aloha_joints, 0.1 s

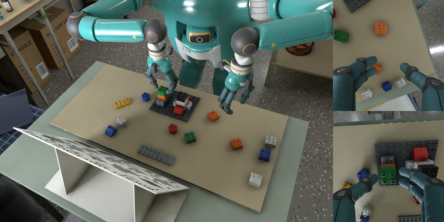R joints 108 49 -65 120 92 -96 9, 399 -48 83, 2 0 -100, 8 100 1, 39, tips 0 -28 145, 12 28 146, -12 27 146. L joints 126 84 -89 120 107 -83 27, 441 229 127, 0 0 -100, -82 57 0, 44, tips 0 31 146, 12 -30 147, -12 -30 147. Torso joints 383. Base. Camera 1056 305 784, -59 -31 -75, -38 92 -8
[2.202, 1.462, -1.554, 2.094, 1.860, -1.457, 0.469, 0.35, 0.000, 0.031, 0.146, 0.012, -0.030, 0.147, -0.012, -0.030, 0.147, 1.880, 0.857, -1.137, 2.097, 1.613, -1.669, 0.163, 0.31, 0.000, -0.028, 0.145, 0.012, 0.028, 0.146, -0.012, 0.027, 0.146, 0.383, 0.000, 0.000, 0.000]

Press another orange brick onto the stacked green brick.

[2.202, 1.461, -1.554, 2.093, 1.860, -1.456, 0.469, 0.35, 0.000, 0.031, 0.146, 0.012, -0.030, 0.147, -0.012, -0.030, 0.147, 1.908, 0.861, -1.113, 2.087, 1.653, -1.691, 0.161, 0.33, 0.000, -0.029, 0.145, 0.012, 0.029, 0.146, -0.012, 0.028, 0.146, 0.383, 0.000, 0.000, 0.000]
